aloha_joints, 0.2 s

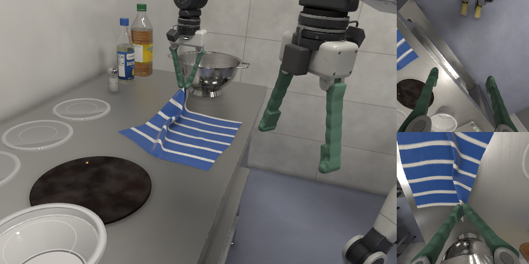R joints 133 67 -117 93 -77 5 -112, 515 -564 100, 1 -1 -100, 73 -69 1, 2. L joints 132 -7 -104 68 -81 19 164, 586 -28 185, 0 0 -100, 0 100 0, 124. Torso joints 461. Camera 949 301 421, -44 -78 -45, -88 47 7
[2.301, -0.118, -1.815, 1.184, -1.413, 0.340, 2.868, 1.00, 2.324, 1.171, -2.045, 1.624, -1.343, 0.084, -1.947, 0.02, 0.461]

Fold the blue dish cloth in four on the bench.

[2.303, -0.119, -1.815, 1.182, -1.414, 0.340, 2.868, 1.00, 2.411, 1.196, -2.088, 1.737, -1.378, 0.104, -1.877, 0.00, 0.460]
